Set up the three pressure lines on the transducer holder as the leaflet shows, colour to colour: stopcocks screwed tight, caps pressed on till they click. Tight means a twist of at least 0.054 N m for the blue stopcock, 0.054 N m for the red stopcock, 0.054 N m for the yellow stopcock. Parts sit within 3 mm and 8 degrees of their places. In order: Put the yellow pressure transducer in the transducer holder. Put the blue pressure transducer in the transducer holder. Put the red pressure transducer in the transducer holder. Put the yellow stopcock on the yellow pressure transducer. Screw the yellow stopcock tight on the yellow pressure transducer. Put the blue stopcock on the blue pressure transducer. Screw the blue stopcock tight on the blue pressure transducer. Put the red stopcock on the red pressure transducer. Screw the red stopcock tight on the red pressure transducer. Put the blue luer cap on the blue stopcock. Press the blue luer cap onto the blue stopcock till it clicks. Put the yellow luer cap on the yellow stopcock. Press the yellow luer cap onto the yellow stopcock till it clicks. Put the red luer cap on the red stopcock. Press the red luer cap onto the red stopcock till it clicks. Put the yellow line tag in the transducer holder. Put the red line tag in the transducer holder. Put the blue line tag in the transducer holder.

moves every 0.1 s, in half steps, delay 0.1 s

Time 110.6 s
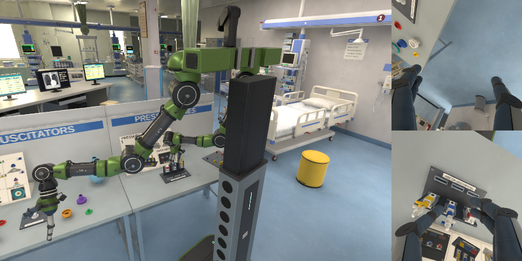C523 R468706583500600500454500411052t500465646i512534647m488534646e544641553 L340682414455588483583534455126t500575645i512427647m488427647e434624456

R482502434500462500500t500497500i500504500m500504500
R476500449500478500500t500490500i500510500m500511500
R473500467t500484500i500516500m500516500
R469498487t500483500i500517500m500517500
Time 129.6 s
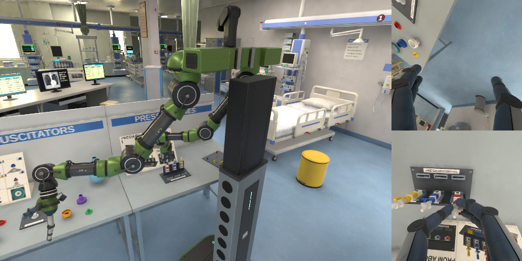C523 R452705583502600505421505439007t500486645i512506646m488515646e521630556 L340682414455588483583534455126t500575645i512427647m488427647e434624456

R504508500
R504508500
R504506500
hold
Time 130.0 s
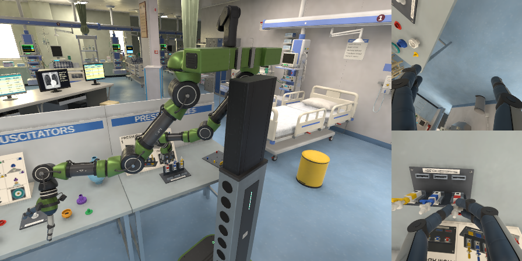C523 R452706583502600505421505439007t500486645i512506646m488515646e520630556 L340682414455588483583534455126t500575645i512427647m488427647e434624456

R504498502t500506498m500492497
hold
R504498502
hold
hold
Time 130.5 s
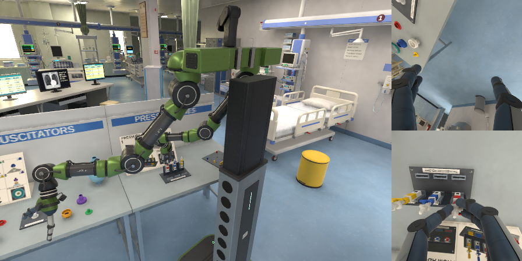C523 R452706584502600505421505439007t500486645i512506646m488514646e520630556 L340682414455588483583534455126t500575645i512427647m488427647e434624456

hold
Rt500503499m500496499
R504498500t500501500i500499500m500499500
Rt500499500i500501500m500501500
Rt500497500i500503500m500502500
Rt500496500i500504500m500504500
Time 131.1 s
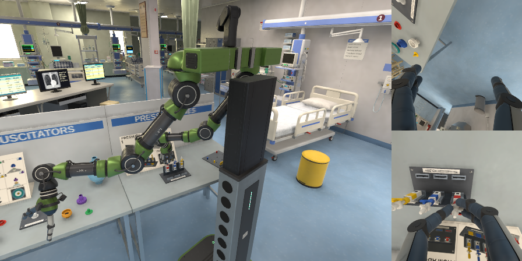C523 R453706583502600505421505439009t500485645i512507646m488516647e521630556 L340682414455588483583534455126t500575645i512427647m488427647e434624456

Rt500492500i500512500m500507500
Rt500491501i500517500m500512500
Rm500507500
Ri500508500m500502500
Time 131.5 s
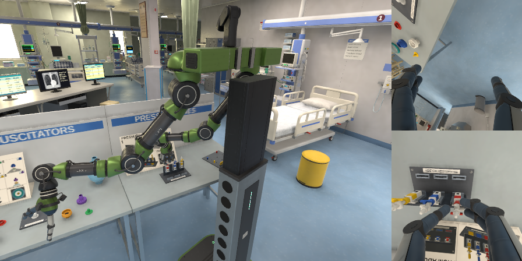C523 R453706584502600505421505439025t500478645i512517646m488523647e521630556 L340682414455588483583534455126t500575645i512427647m488427647e434624456

hold
hold
hold
R509498493493478501500t500498500i500502500m500502500
R515500485488456503500t500496500i500504500m500504500
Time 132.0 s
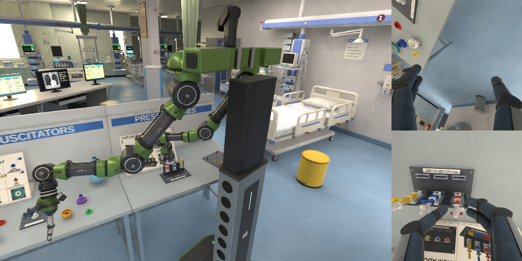C523 R453706583502600505421505439033t500474646i512525646m488525647e521630556 L340682414455588483583534455126t500575645i512427647m488427647e434624456

R520500467488434503500t500492500i500508500m500508500
R522498453492424503500t500497500i500503500m500503500
R517496440497422501500t500491500i500509500m500509500
R511496433500428500500t500496500i500503500m500503500
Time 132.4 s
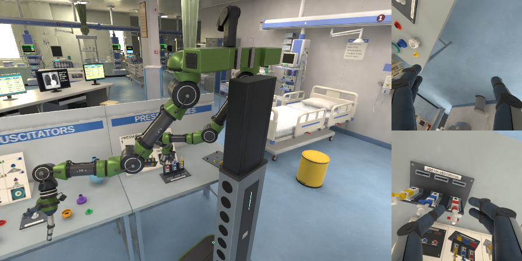C523 R454706580500600500440500420045t500468646i512531646m488531647e529635554 L340682414455588483583534455126t500575645i512427647m488427647e434624456

R497498429500444500500t500489500i500511500m500511500
R487500434500462500500t500497500i500503500m500503500
R474500448500478500500t500490500i500510500m500510500
R469500465t500485500i500516500m500516500
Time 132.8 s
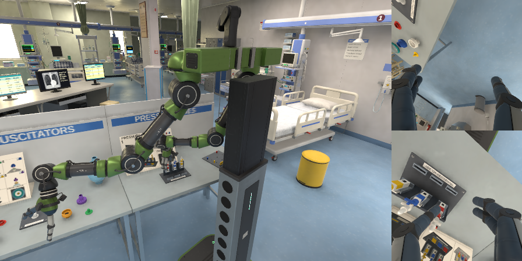C523 R455706569500600500470500405061t500460646i512538647m488538647e535638549 L340682414455588483583534455126t500575645i512427647m488427647e434624456

R463498484t500482500i500519500m500519500
R464498498499498502500t500487499
R465498511
R471498518
